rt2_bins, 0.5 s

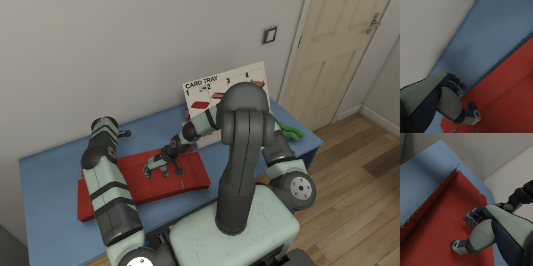R 472 40 48, 1 1 -100, 48 88 1, 48, tips 12 9 104, 18 70 105, 3 70 105, -10 70 102. L 645 156 48, -37 2 -93, -93 6 37, 20, tips 14 -17 90, 14 -62 91, 5 -37 63, -8 -34 56. Base. Camera -152 192 911, 62 -34 -71, -48 -88 0

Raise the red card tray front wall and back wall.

0 136 130 119 126 131 156 102 128 128 128 128 128 128 128 128 128 128 128 128 128 128 128 128 128 128 192 128 128 128 128 128 128 128 128 128 128 128 128 128 128 128
